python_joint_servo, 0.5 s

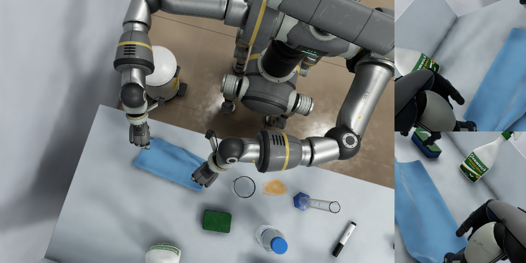R joints -40 95 61 101 95 -49 -5, 617 -424 85, 4 1 -100, 94 33 5, 16, tips 13 19 104, 13 59 105, 5 37 62, -9 34 56, -18 32 50. L joints 114 -6 -88 69 64 -66 50, 673 -219 96, 0 0 -100, -86 51 0, 16, tips 12 -20 105, 13 -59 105, 5 -36 62, -9 -34 55, -19 -34 49. Torso joints 178. Camera 706 -226 1059, -17 -5 -99, -28 96 0
right.servo_j([-0.692, 1.660, 1.063, 1.767, 1.659, -0.852, -0.088])
right.gripper.move(0.016)
right.move_thumb(0.013, 0.019, 0.104)
right.move_index(0.013, 0.059, 0.105)
right.move_middle(0.005, 0.037, 0.062)
right.move_ring(-0.009, 0.034, 0.056)
right.move_little(-0.018, 0.032, 0.050)
left.servo_j([1.990, -0.103, -1.543, 1.213, 1.111, -1.158, 0.874])
left.gripper.move(0.016)
left.move_thumb(0.012, -0.020, 0.105)
left.move_index(0.013, -0.059, 0.105)
left.move_middle(0.005, -0.036, 0.062)
left.move_ring(-0.009, -0.034, 0.055)
left.move_little(-0.019, -0.034, 0.049)
torso.move(0.178)

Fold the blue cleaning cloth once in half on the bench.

right.servo_j([-0.692, 1.659, 1.063, 1.768, 1.658, -0.851, -0.088])
right.move_index(0.012, 0.058, 0.105)
left.servo_j([1.915, -0.057, -1.589, 1.309, 1.018, -1.129, 0.955])
left.gripper.move(0.015)
left.move_middle(0.005, -0.036, 0.063)
left.move_little(-0.018, -0.034, 0.049)
